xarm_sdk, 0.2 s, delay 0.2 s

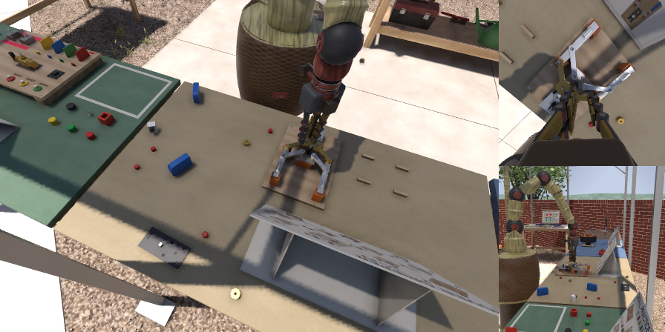R 476 66 962, 1 0 -100, 50 -87 0, 21. Base. Camera 950 -89 1501, -55 -1 -83, -7 100 4
arm.set_servo_cartesian([476.0, 65.9, 961.6, 180.0, -0.6, 30.0])
arm.set_gripper_position(136)
base.move(0.0, 0.0, 0.0)

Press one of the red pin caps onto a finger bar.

arm.set_servo_cartesian([392.2, -9.9, 934.2, 179.9, -0.3, 26.9])
arm.set_gripper_position(283)
base.move(0.2, 0.1, 0.0)
